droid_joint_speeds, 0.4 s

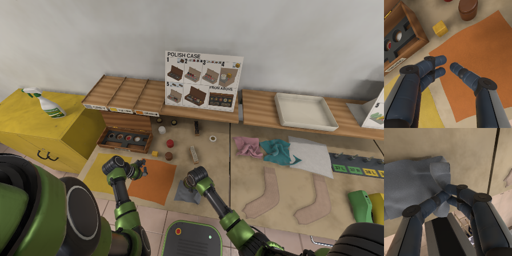R joints -42 -3 88 13 -73 131, 348 2 882, 0 -37 -93, -3 -93 37, 0, tips 0 -7 145, 12 4 145, -12 4 146. L joints 37 -11 100 28 -102 6, 419 354 930, 57 0 -82, -53 -77 -37, 6, tips 0 12 145, 12 -11 146, -12 -11 146. Torso joints 814. Base. Camera 105 11 1811, 59 9 -80, 14 -99 0

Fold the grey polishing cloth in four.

[0.09, -0.08, 0.08, 0.02, -0.02, -0.10, 1.00, 0.000, 0.000, 0.000, 0.000, 0.000, 0.000, 0.000, 0.000, 0.000, 0.00, 0.00, 0.00, 0.00, 0.00, 0.00, 0.96, 0.000, 0.000, 0.000, 0.000, 0.000, 0.000, 0.000, 0.000, 0.000, 0.000, 0.000, 0.045, 0.000]
